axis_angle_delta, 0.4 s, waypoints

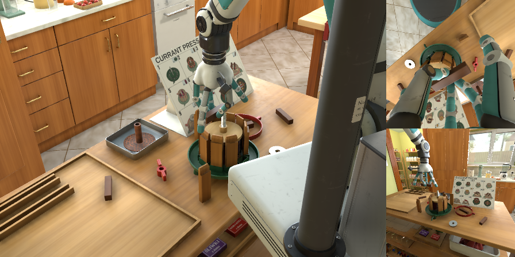R 495 83 253, 0 1 -100, 90 43 0, 17, tips 0 -18 146, 89 -29 145, 9 13 146, -9 13 146, -100 -32 140. Base. Camera -372 504 847, 77 -32 -56, -40 -92 -3

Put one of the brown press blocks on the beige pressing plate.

position: 3.5 -7.0 -2.0; rotation: -0.10 0.05 0.99 2.8; gripper: 0.2; thumb: 0.0 1.0 -0.6; index: 0.1 0.0 -0.1; middle: -0.1 -0.9 -0.4; ring: 0.1 -0.9 -0.4; little: 0.0 0.0 0.0
base: 0.1 0.0 0.0
